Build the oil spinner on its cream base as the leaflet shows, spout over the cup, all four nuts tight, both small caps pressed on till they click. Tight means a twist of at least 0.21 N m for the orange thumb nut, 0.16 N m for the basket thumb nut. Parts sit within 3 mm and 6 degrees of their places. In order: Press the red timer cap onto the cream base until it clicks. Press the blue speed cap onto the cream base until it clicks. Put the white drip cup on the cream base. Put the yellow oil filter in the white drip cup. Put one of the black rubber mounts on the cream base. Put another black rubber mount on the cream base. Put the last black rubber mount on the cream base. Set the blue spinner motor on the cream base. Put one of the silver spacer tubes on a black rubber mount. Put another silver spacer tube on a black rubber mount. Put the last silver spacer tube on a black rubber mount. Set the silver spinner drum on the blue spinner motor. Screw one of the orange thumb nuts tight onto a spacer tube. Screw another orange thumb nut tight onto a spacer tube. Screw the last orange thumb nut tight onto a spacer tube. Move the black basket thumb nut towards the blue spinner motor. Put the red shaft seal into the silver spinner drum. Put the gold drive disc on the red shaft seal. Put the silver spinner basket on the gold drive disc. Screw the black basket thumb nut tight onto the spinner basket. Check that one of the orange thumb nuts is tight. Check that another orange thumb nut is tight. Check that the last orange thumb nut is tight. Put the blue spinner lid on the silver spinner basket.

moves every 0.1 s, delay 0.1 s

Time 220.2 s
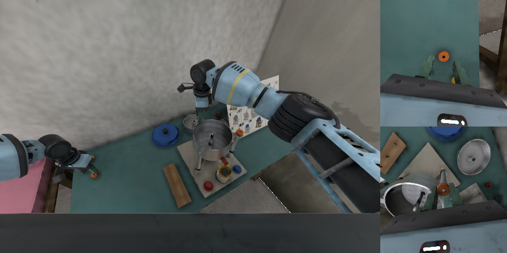C547 R512606358500600500509500600028e565555302 L383649311500600500400500505046e359550251

R500499500500511500500
hold
hold
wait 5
R500499500500479500514
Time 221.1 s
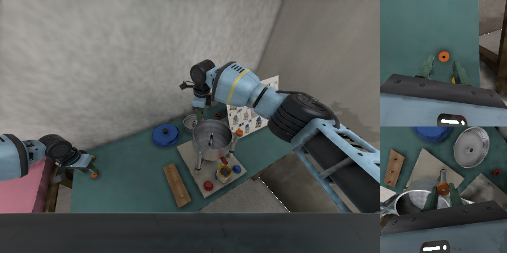C547 R512606358500600500527500596027e565555302 L383649311500600500400500505046e359550252

R500499500500459500511
R500499500500452500500
R500500500500451500500e501496501
R500500500500451500500
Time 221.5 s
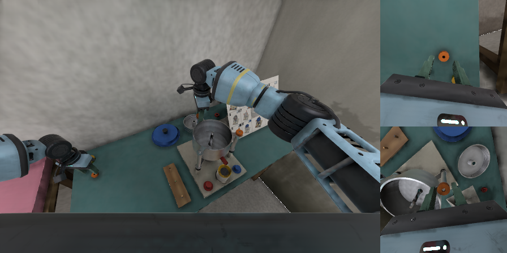C547 R512606359500600501478499598038e565555302 L383649311500600500400500505046e359550252

R500500500500451500500
R500500499500451500500
R500501500500451500500e499496500
R500500500500451500500
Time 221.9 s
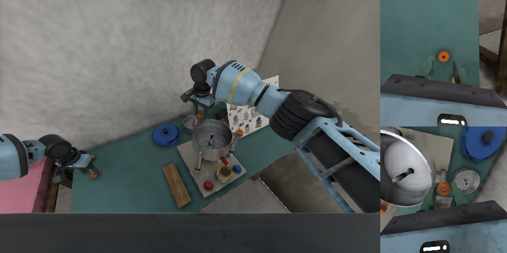C547 R512606358499600501418499557038e566554302 L383649311500600500400500505046e359550251

R499499500500451500500
R500501499500451500500
R500500500500458500462
R500500500500493500500
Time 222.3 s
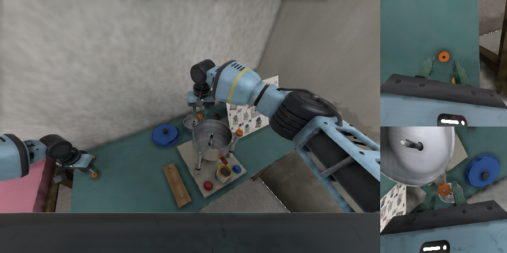C547 R512606359499600500401499485038e566553303 L383649311500600500400500505046e359550252

R499500500500530500500e499498501
R501500500500547499500
R501500500500550500500
R501500501500550500500
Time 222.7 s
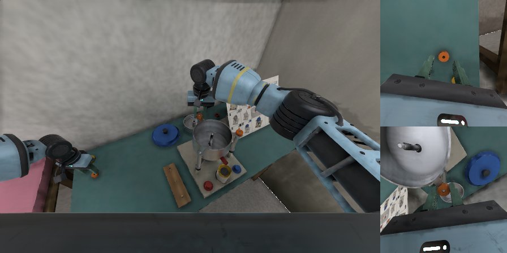C547 R512606359499600500400499510029e566553303 L383649311500600500400500505046e359550252

R501500501499548500500e499500500
R500500499500481500500
R500500499
hold
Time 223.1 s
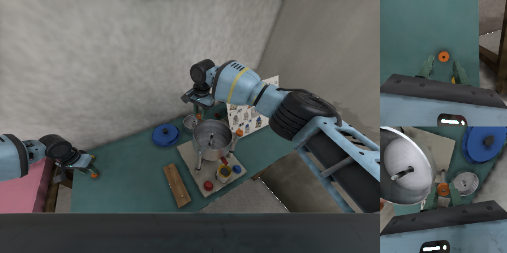C547 R512606359500600500413499549028e565553302 L383649311500600500400500505046e359550252

hold
hold
R500500499500499500514
R500500499500499500511
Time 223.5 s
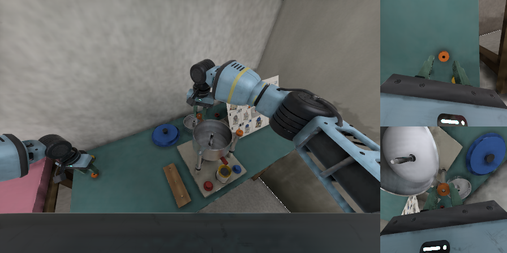C547 R512606359499600501405499531027e566553302 L383649311500600500400500505046e359550252

hold
hold
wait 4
R500501500
hold
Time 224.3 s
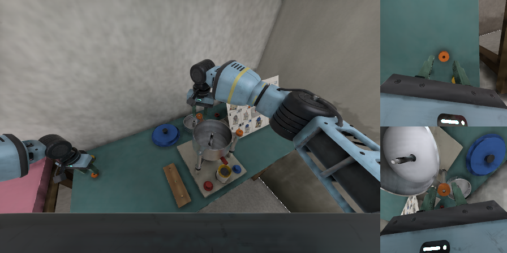C547 R512606358499600501405499530038e566553302 L383649311500600500400500505046e359550252

hold
hold
L500506500
L501513500
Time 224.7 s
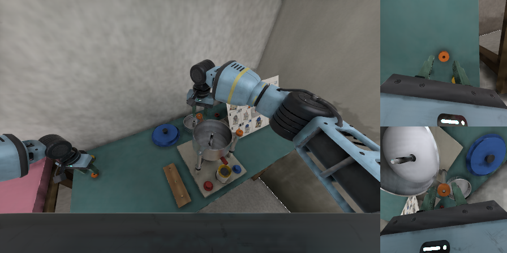C547 R512606358499600501405499530038e566553302 L383649311500600500400500505046e359550252

L500517500e503510506
L500517501
L500514501
L500509501
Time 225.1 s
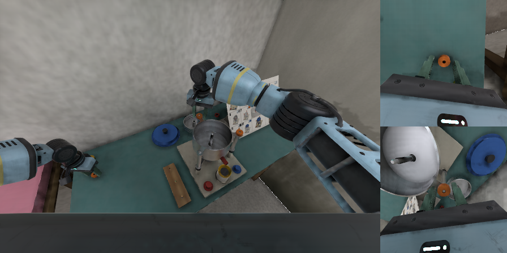C547 R512606358499600501405499530038e566553302 L383656311500600500400500505046e360553254

L500504500
hold
L500500499500500500460
L500500500500500500460
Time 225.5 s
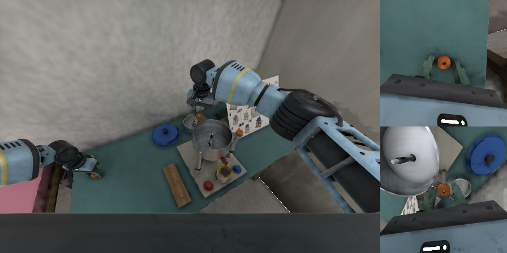C547 R512606358499600501405499530038e566553302 L383658311500600500400500505046e360554255

L500500500500500500460
L500500500500500500469
hold
hold
R500493499 L500493500
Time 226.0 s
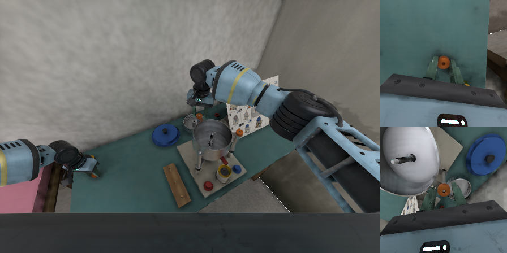C547 R512606358499600501405499530038e566553302 L383658311500600500400500505027e360554255

R502486499 L500483500
R513479501 L503468501500500501500
R525476502 L507457501
R537478504 L515452502
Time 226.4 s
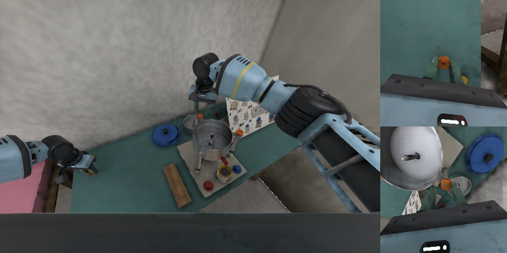C547 R516599358499600501405499530038e568551302 L384648311499600500400499505027e359552252

R544485506 L523453501
R547489507 L531456501
R547492507e528493494 L536460501e503488508
R546494506e527494493 L540466501
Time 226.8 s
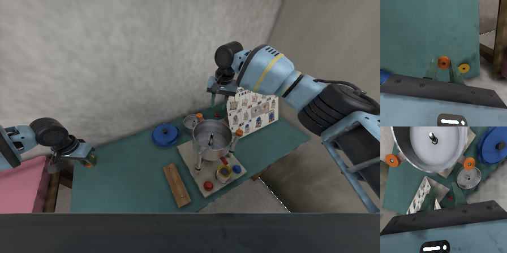C547 R535593361499600501405499530038e581548301 L395628312499600500400499505027e357547248

R547496506e526497492 L544471501
R549500505e526500492 L546474501
R550499506e525498491 L547474501
R549500507 L549478499
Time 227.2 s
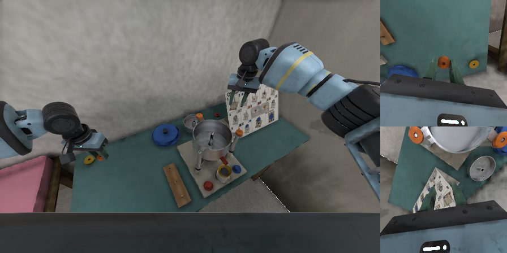C547 R556592363499600500405499530038e593547297 L414615312499600500400499505027e361543257

R547499507 L550480500
R541500506 L550483501e523488534
R535500504 L551485501e527487535
R525499503 L551486500e530488534
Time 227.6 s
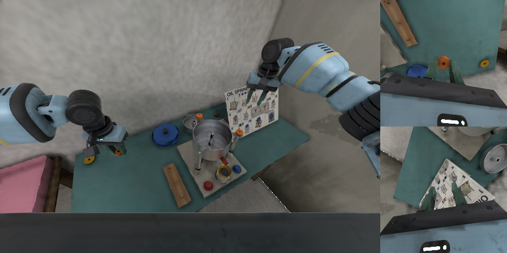C547 R575592366499600500404499530038e601546293 L436606312499600500400499505027e369538271

R515499502 L551487499e533490533
R506500501 L550489499e535491531
L550491500e537492529
L552490501500500499500e541492527
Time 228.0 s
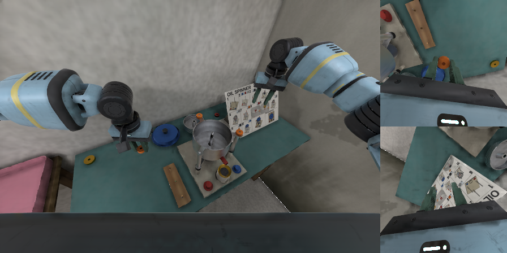C547 R581591366499600500405499530038e603546292 L458601311499600500400499505027e385533286

L552491500e544493525
L551493500e545494522
L551495500
L552496501
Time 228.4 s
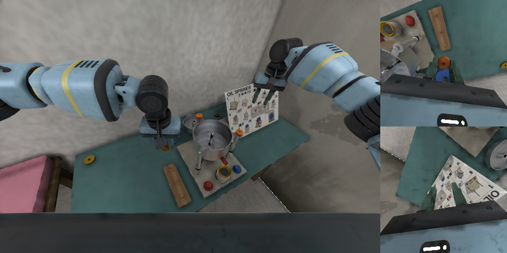C547 R581591366499600500405499530038e603546292 L481598311499600499400499505027e404530297

L552498501
L548500501e545499509
L541502501
L528506501
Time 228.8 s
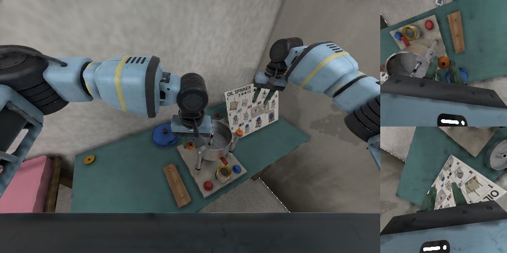C547 R581591366499600501405499530038e603546292 L503597311499600499400499505027e425530302

L515510500
L505508501
L501504501
hold
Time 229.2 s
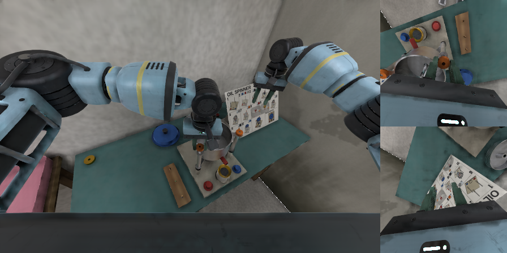C547 R581591366499600500405499530038e603546292 L509600311500600500400500505027e434532303

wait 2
L500501499
L501503498500500499500
L501505499
L501506500
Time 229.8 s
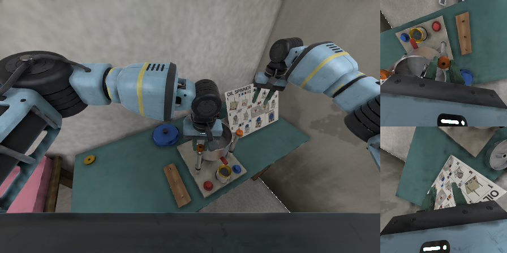C547 R581591366499600501405499530038e603546292 L509601311500600500400500505027e434533304

L500506500
L500505500
L500507500
L500506500
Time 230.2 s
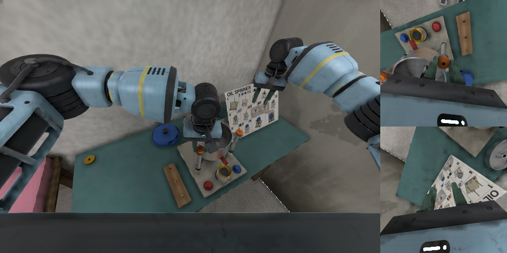C547 R581591366499600501405499530038e603546293 L510603311501600500400501505027e434534304

L500506500501500500500
L501506500
L500500500500500500500
hold
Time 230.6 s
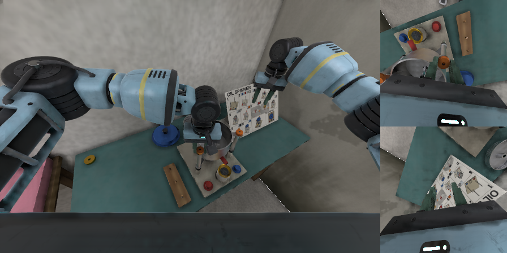C547 R581591366499600501405499530038e603546293 L509605311500600500400500505027e434535304

hold
hold
hold
hold
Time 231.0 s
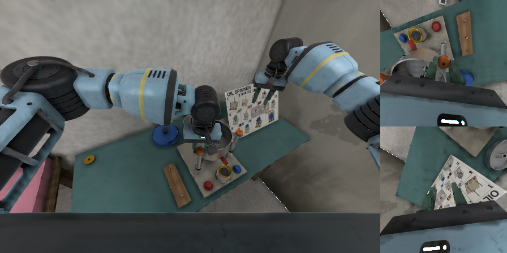C547 R581591366499600501405499530038e603546292 L509604311500600500400500505027e434535304

L501500501500522500500
L501501501500545500500
L501501501500552500500e500503500
L501501501501553500500
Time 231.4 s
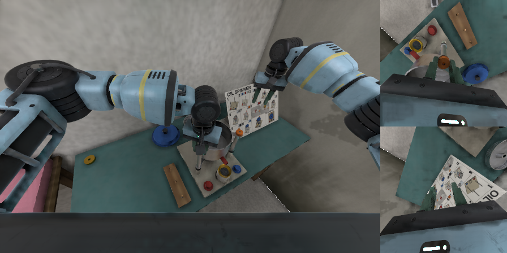C547 R581591366499600501405499530038e603546293 L510604311500600500411500546027e434536304

L501501501501553500500
L501501501501553500500e500503501
L501501501501553500500
L501501501501554500500
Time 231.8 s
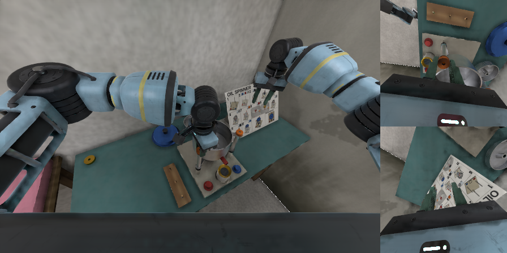C547 R581591366499600500405499530038e603546292 L510604310500600500471500596027e433537304

L501501501501554500500e500501500
L501501500501553500500
L501501500501553500500
L501501500501553500500e500502500
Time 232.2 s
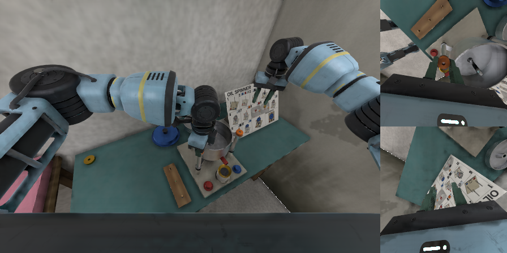C547 R581591366499600501405499530038e603546292 L510604310500600500549500587027e433539304

L501501500501553500500
L501501500501553500500
L501501500501553499500e500501500
L501501500501553499500
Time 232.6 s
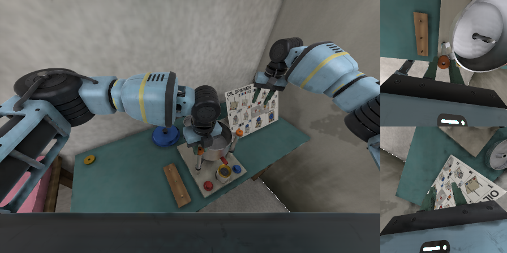C547 R581591366499600501405499530038e603546292 L510604310500600500597500525027e433540304

L501501500501553499500
L501501501501553499500
L501501501501553499500e499500500
L501500500500552499500
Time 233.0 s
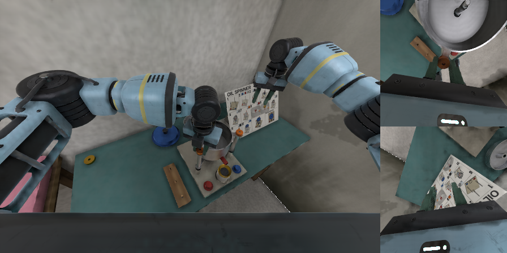C547 R581591366499600501405499530038e603546292 L509605310500600500585500447027e433541304

L501500500500552499500
L500500500500545499514
L500500501500508499510e499499500
L500501501500468500500
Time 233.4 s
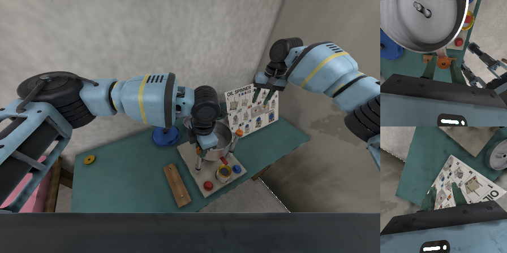C547 R581591366499600501405499530038e603546292 L509605310501600500535500406040e433542304

L500500500500449500500
L500500500500446499500e500498500
L500500500500446499500
L501500500500446500500
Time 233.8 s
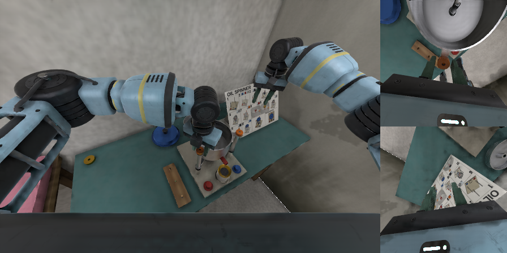C547 R581591366499600501405499530038e603546292 L509605310501600501589500454037e433541304

L501500500499446500500e502497500
L500500500499446500500
L500500500500446500500
L500501500500446500500e501497499
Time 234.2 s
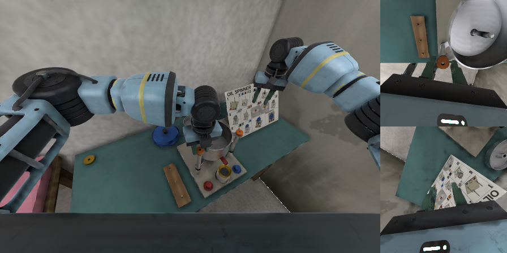C547 R581591366499600501405499530038e603546292 L510605310500600500594499534037e433540304

L500501500500446500500
L500500500500446500500
L500501499499446500500e501498501
L500500500500446500500
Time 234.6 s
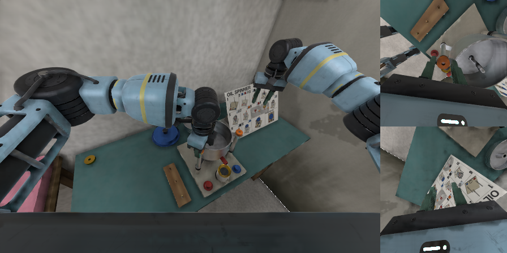C547 R581592366499600500405499530038e603546293 L510605311500600501539499592037e433540304

L500500500500446500500
L500499500500446499500e500496499
L500500500499446499500
L500500500499446500500
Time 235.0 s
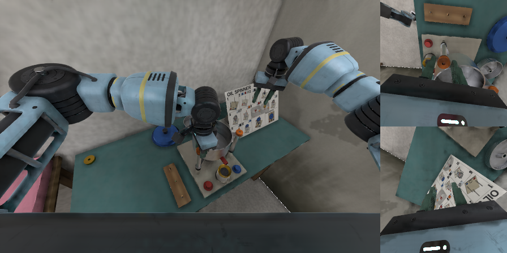C547 R581591366499600501405499530038e603546293 L510605311500600501459500591037e433538304

L500501500500446500500e501496500
L500499500500446500500
L500499500500446500500e500495499
L500500500500446499500
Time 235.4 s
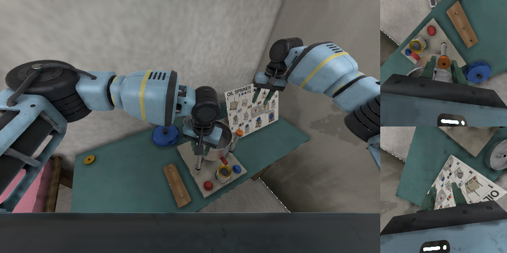C547 R581591366499600500405499530038e603546292 L510605311500600500405500532037e434537304

L500500500500446499500e500496500
L500501500499446500500
L501500500499446500500e502494499
L501499500500446500500
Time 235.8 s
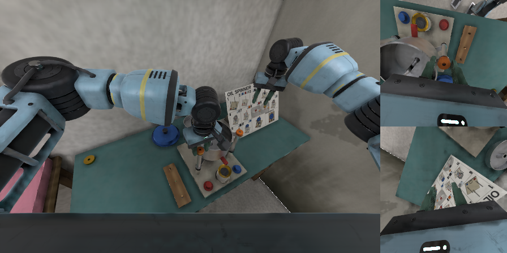C547 R581591366499600500405499530038e603546292 L510605310500600500412500452037e434535304

L500500500500446500500
L499501500500454499463e500496500
L500500500500492499500
L500499500500532500500
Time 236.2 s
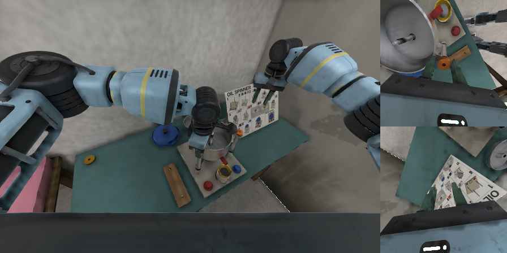C547 R581592366499600500405499530038e603546292 L509605310501600500462501407031e435533303

L501499501500551500500
L501499501501554500500e500503500
L501499501501555500500
L501499502501555500500
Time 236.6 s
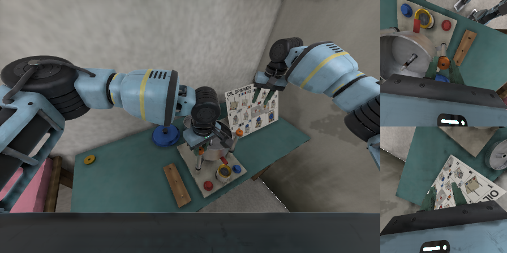C547 R581591366499600501405499530038e603546293 L509605310500600500410500457027e434535304

L501499502501555500500e500502501
L501500502501555500500
L501500502501555500500
L501500502501555500500e500502500
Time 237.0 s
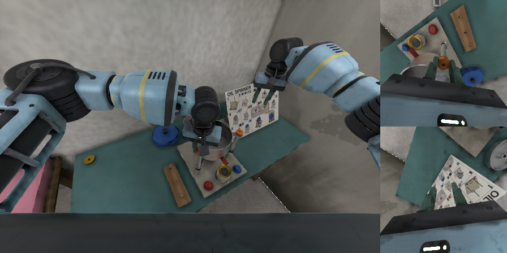C547 R581591366499600501405499530038e603546292 L509605310500600500407500537027e434536304

L502500502501555500500
L502500502501554500500
L502500501501554499500e500502500
L502500501501555499500
